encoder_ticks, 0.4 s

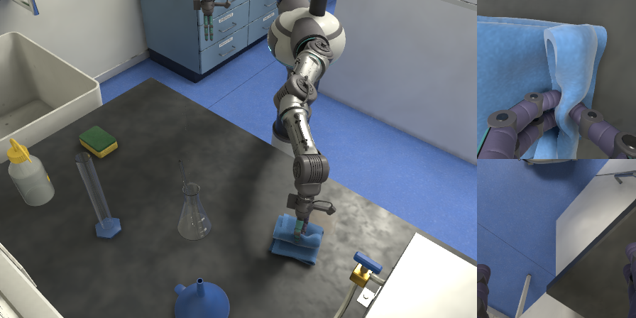R joints 148 -6 45 71 -19 -82 -45, 325 11 198, 0 0 -100, 0 100 0, 83, tips 0 -50 96, 8 49 97, -8 49 97. L joints 109 56 -79 41 70 -60 146, 151 681 36, 10 36 -93, 44 82 37, 4, tips 0 13 96, 8 -2 96, -8 -1 96. Torso joints 256. Camera 365 1175 826, -9 -69 -72, -99 10 3
3726,1980,2562,2855,1834,1118,1536,83,0,-50,96,8,49,97,-8,49,97,3291,2687,1154,2519,2848,1367,3706,4,0,13,96,8,-2,96,-8,-1,96,256

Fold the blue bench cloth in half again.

3726,1980,2562,2855,1834,1118,1536,83,0,-50,96,8,49,97,-8,49,97,3292,2687,1154,2520,2848,1367,3705,33,0,22,96,8,-21,96,-8,-21,96,256
